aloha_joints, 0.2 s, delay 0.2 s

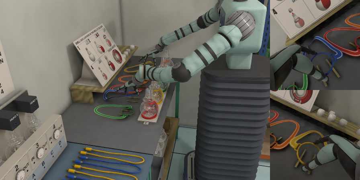R joints 23 59 -42 74 85 -28 29, 502 -386 852, 5 40 -91, 99 -16 -1, 81, tips 14 4 106, 23 83 106, 4 129 85. L joints 49 29 -64 70 46 -47 74, 554 72 853, -3 -25 -97, -100 9 0, 81, tips 14 -2 106, 23 -81 107, 3 -129 85. Torso joints 361. Base. Camera 261 1410 1596, 18 -87 -47, -98 -18 -5
[0.855, 0.502, -1.125, 1.230, 0.799, -0.823, 1.300, 1.00, 0.014, -0.002, 0.106, 0.023, -0.081, 0.107, 0.003, -0.129, 0.085, 0.406, 1.034, -0.734, 1.299, 1.476, -0.497, 0.504, 1.00, 0.014, 0.004, 0.106, 0.023, 0.083, 0.106, 0.004, 0.129, 0.085, 0.361, 0.000, 0.000, 0.000]

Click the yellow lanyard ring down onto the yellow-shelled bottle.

[0.856, 0.505, -1.124, 1.236, 0.804, -0.828, 1.299, 0.94, 0.015, -0.010, 0.107, 0.022, -0.074, 0.108, 0.004, -0.129, 0.086, 0.408, 1.037, -0.733, 1.303, 1.480, -0.501, 0.506, 0.93, 0.015, 0.012, 0.107, 0.022, 0.076, 0.107, 0.004, 0.129, 0.086, 0.361, 0.000, 0.000, 0.000]
